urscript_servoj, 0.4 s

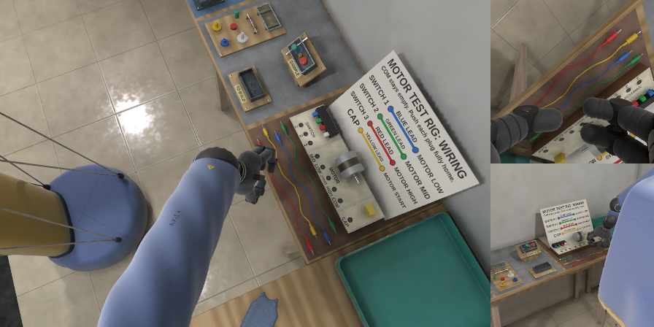R joints 101 45 -141 107 -29 -27 95, 802 -346 157, 47 0 -88, 60 73 32, 19, tips 0 -22 158, 15 20 160, -15 20 160. Torso joints 927. Base. Camera 654 -548 1081, 11 27 -96, 92 -39 0
servoj([1.7611, 0.7840, -2.4682, 1.8673, -0.5082, -0.4782, 1.6543])
rq_move(223)
set_thumb([0.000, -0.022, 0.158])
set_index([0.015, 0.020, 0.160])
set_middle([-0.015, 0.020, 0.160])
set_torso([0.927])
set_base([0.000, 0.000, 0.0000])

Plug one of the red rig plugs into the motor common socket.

servoj([1.6865, 0.8687, -2.3645, 1.8239, -0.5040, -0.4896, 1.5705])
rq_move(222)
set_index([0.015, 0.021, 0.160])
set_middle([-0.015, 0.021, 0.160])
set_base([0.000, 0.000, 0.0005])
